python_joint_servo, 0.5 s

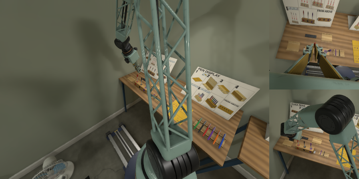R joints 19 25 115 -46 40 107, 639 -380 221, -1 -49 -87, -100 1 1, 4. Torso joints 7. Camera 45 157 684, 58 -47 -67, -63 -78 0
arm.servo_j([0.338, 0.429, 2.015, -0.807, 0.694, 1.871])
arm.gripper.move(0.004)
torso.move(0.007)

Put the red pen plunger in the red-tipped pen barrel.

arm.servo_j([0.255, 0.497, 2.002, -1.034, 0.762, 2.137])
arm.gripper.move(0.000)
